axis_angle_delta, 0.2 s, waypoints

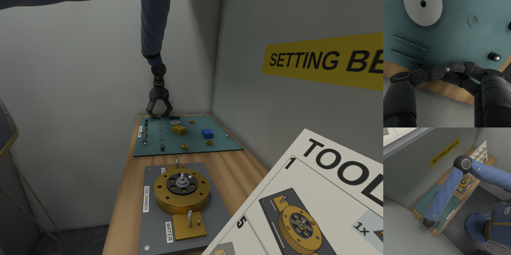R 730 243 10, 0 0 -100, -100 -2 0, 5, tips 0 -16 158, 15 14 159, -15 9 159. Camera 394 -649 328, 49 79 -37, 86 -51 5

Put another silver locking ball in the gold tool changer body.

position: 0.0 0.0 0.5; gripper: 0.3; thumb: 0.0 0.1 0.0; index: 0.0 -0.2 0.0; middle: 0.0 0.0 0.0
